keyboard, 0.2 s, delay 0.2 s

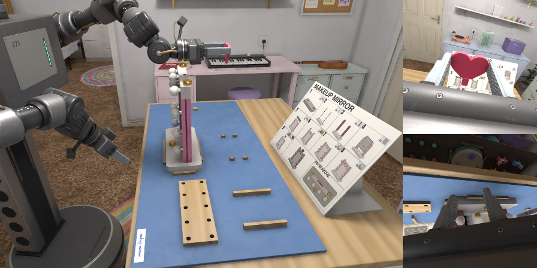R -260 498 749, 47 81 36, -60 -1 80, 44. L 75 178 896, 99 -1 12, 12 0 -99, 61. Base. Camera 1386, 0 48 88, 100 0 0

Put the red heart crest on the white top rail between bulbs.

L> x10 B -46 0 -0.1
